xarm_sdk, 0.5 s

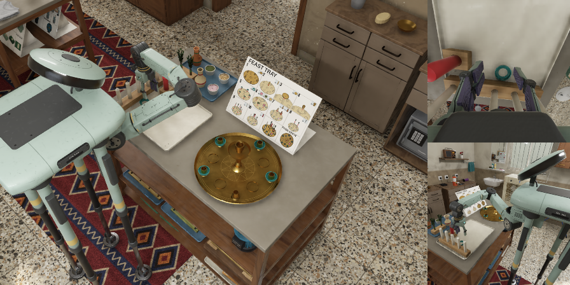R 584 190 894, 1 -8 -100, -99 -14 0, 60. Base. Camera -315 -1086 2377, 46 43 -78, 69 -73 1
arm.set_servo_cartesian([583.6, 190.0, 894.2, 180.0, -4.5, -81.9])
arm.set_gripper_position(426)
base.move(0.0, 0.0, 0.0)

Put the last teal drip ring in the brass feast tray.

arm.set_servo_cartesian([564.1, 224.2, 847.2, 180.1, -3.7, -82.3])
base.move(0.0, -0.1, 0.0)
